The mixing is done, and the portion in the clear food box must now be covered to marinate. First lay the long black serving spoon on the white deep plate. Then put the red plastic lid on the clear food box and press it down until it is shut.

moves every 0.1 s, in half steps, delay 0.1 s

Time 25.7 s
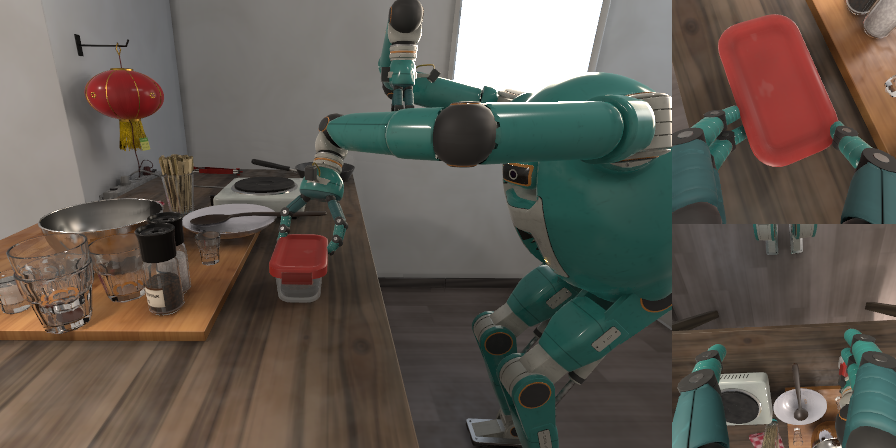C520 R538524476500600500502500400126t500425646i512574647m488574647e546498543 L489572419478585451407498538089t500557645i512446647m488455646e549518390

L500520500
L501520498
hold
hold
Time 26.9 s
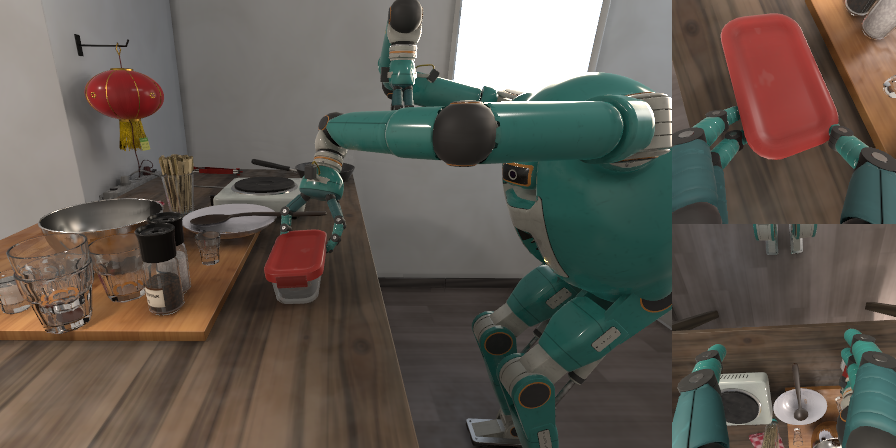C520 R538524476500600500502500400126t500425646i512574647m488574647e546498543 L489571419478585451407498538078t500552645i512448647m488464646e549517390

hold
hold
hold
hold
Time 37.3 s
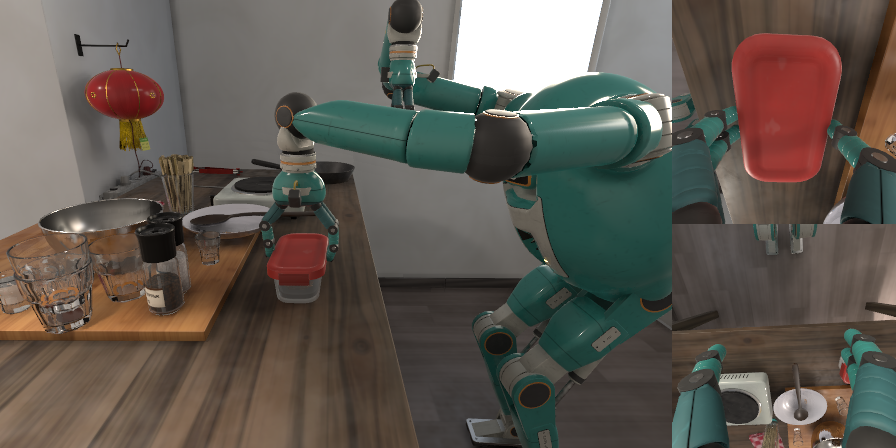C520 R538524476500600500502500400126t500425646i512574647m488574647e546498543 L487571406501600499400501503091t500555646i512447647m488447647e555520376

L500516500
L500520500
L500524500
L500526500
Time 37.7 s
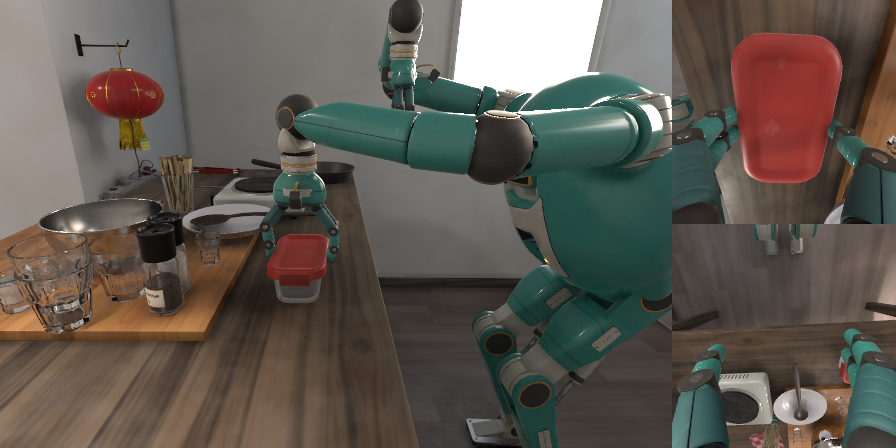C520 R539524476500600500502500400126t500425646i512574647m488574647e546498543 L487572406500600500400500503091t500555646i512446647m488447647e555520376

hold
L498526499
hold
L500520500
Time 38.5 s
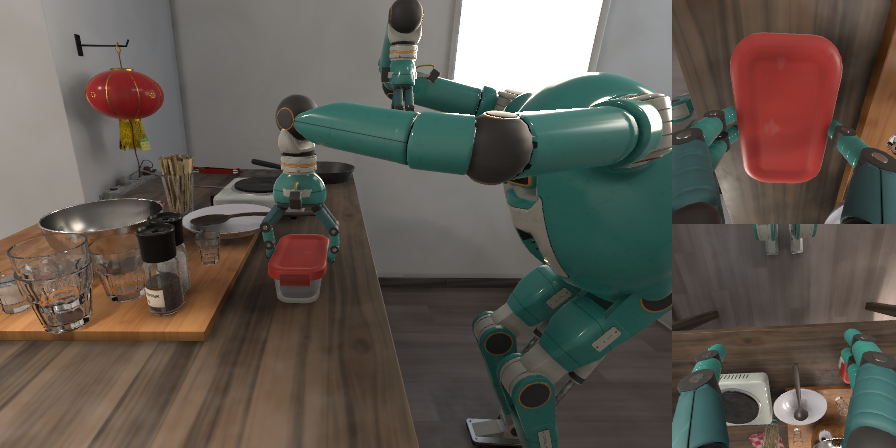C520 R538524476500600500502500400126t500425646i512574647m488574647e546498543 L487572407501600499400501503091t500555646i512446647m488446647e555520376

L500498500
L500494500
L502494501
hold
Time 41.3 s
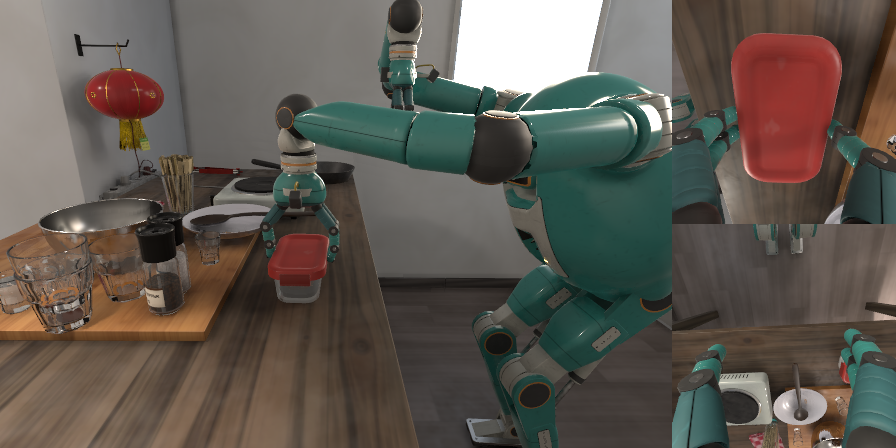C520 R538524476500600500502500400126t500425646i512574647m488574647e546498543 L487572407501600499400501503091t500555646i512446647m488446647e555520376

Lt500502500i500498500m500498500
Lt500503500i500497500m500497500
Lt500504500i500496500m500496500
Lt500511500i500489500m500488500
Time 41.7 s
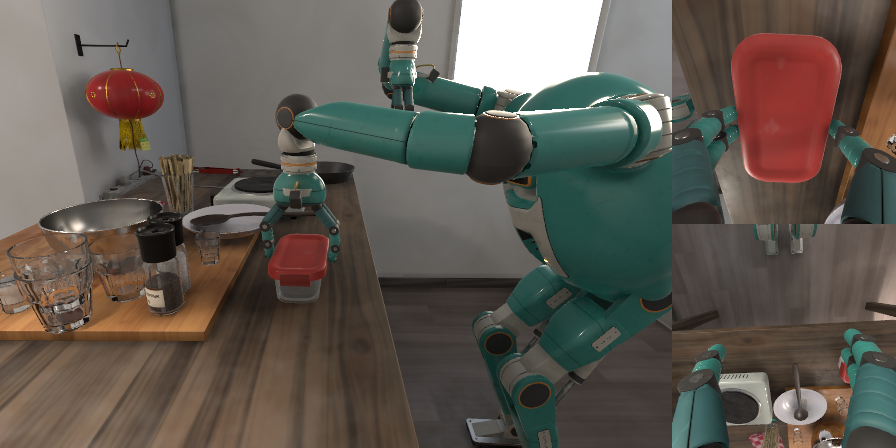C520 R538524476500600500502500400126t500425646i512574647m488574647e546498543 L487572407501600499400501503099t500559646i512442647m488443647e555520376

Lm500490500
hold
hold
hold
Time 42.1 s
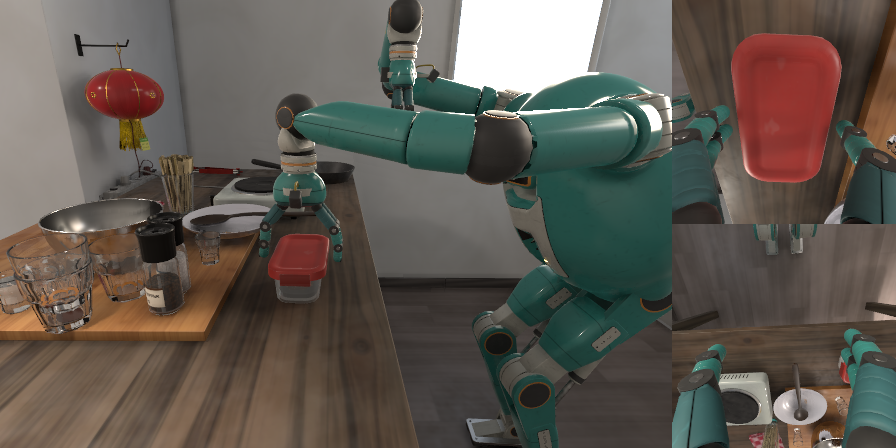C520 R538524476500600500502500400126t500425646i512574647m488574647e546498543 L487572407501600499400501503118t500569646i512433647m488433647e555520376

hold
hold
hold
hold
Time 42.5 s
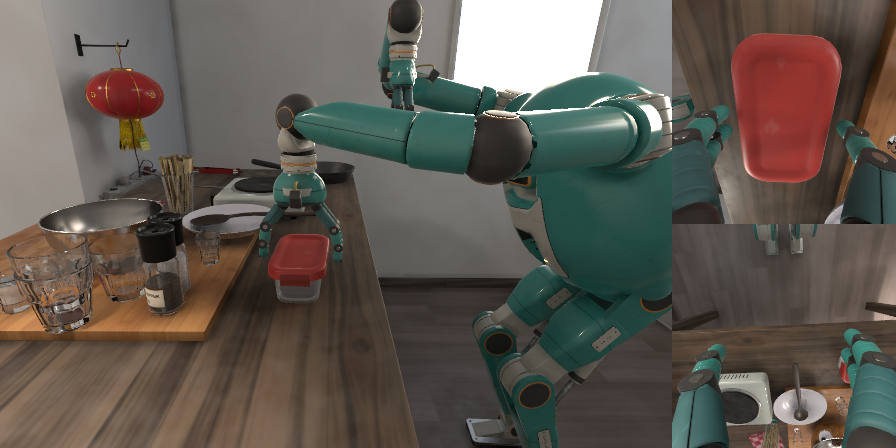C520 R538524476500600500502500400126t500425646i512574647m488574647e546498543 L487572407501600499400501503119t500569646i512433647m488433647e555520376

L500498500
L500494500
L502478501
L506460500
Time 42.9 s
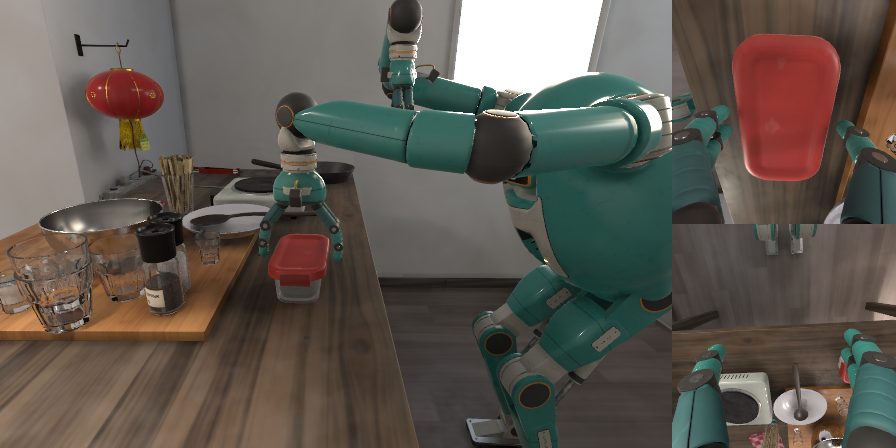C520 R538524476500600500502500400126t500425646i512574647m488574647e546498543 L487570407501600499400501503119t500569646i512433647m488433647e555519376

L513434501
L522416500
L535408499
L546414499e523450470
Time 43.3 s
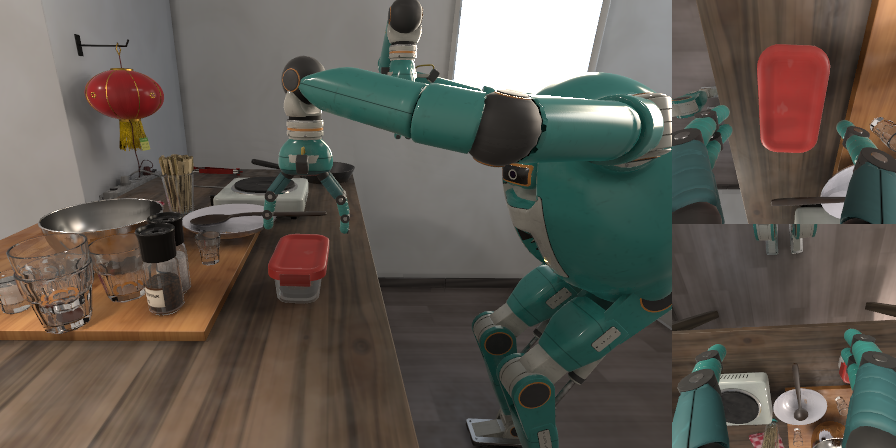C520 R538524476500600500502500400126t500425646i512574647m488574647e546498543 L492553407500600499400500503119t500569646i512433647m488433647e556512373

L547428502e527440470
L540446501e525446476
L523472501e514470486
L509494499
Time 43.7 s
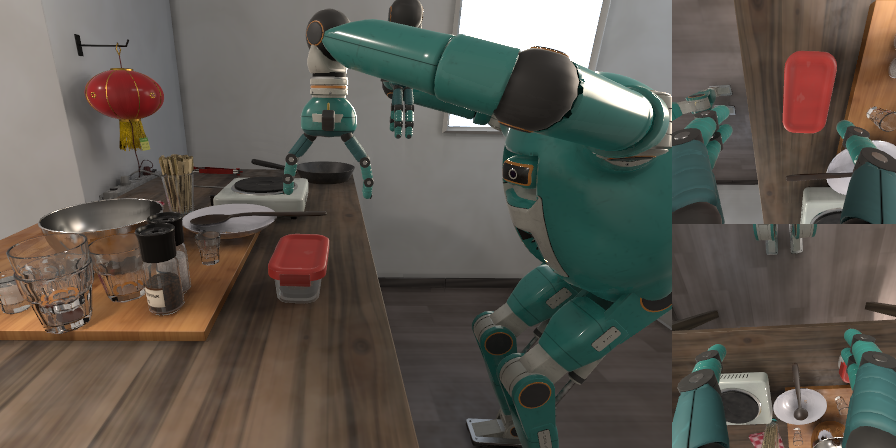C520 R538524476500600500502500400126t500425646i512574647m488574647e546498543 L500541407500600499400500503119t500569646i512433647m488433647e561501368

hold
hold
hold
hold
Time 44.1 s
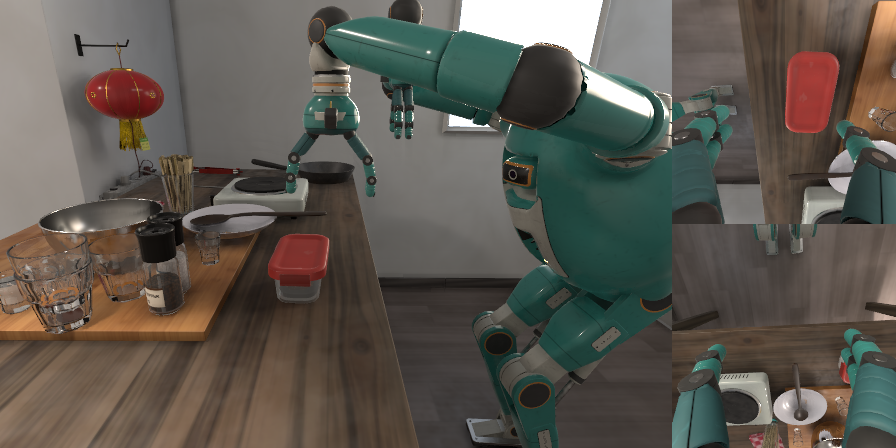C520 R538524476500600500502500400126t500425646i512574647m488574647e546498543 L501541407501600499400501503119t500569646i512433647m488433647e561501368

hold
hold
hold
hold
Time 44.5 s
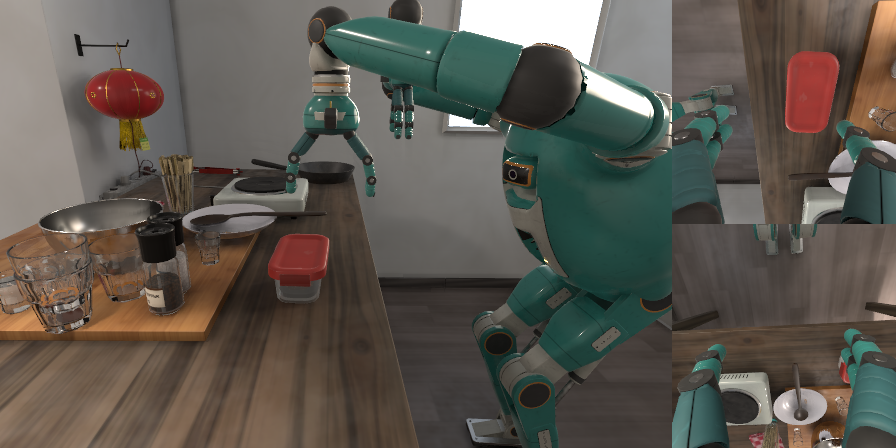C520 R538524476500600500502500400126t500425646i512574647m488574647e546498543 L500541407501600499400501503119t500569646i512433647m488433647e561501368

hold
hold
hold
hold
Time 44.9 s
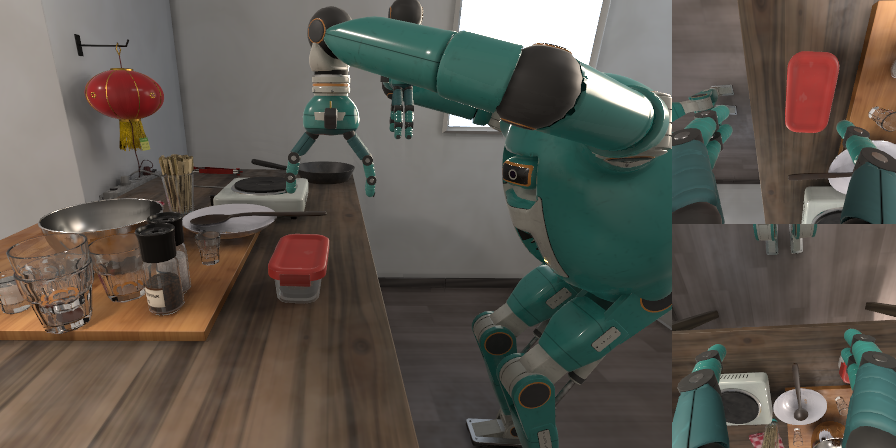C520 R538524476500600500502500400126t500425646i512574647m488574647e546498543 L500541407501600499400501503119t500569646i512433647m488433647e561501368

hold
hold
hold
hold
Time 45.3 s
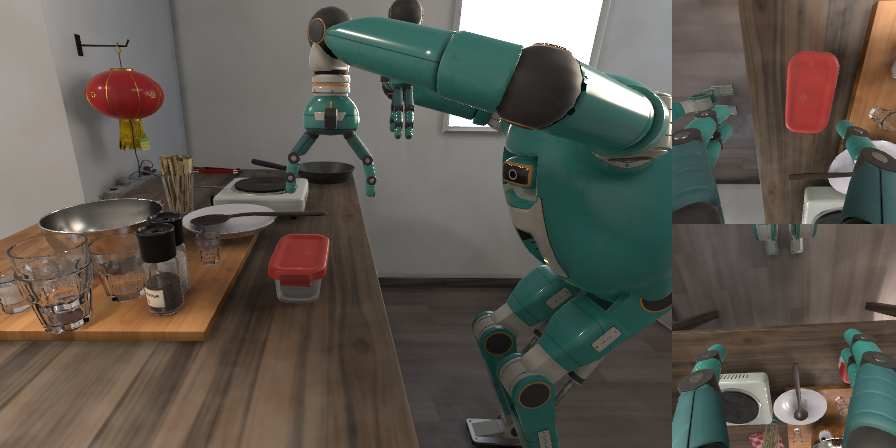C520 R538524476500600500502500400126t500425646i512574647m488574647e546498543 L500541407501600499400501503119t500569646i512433647m488433647e561501368

done
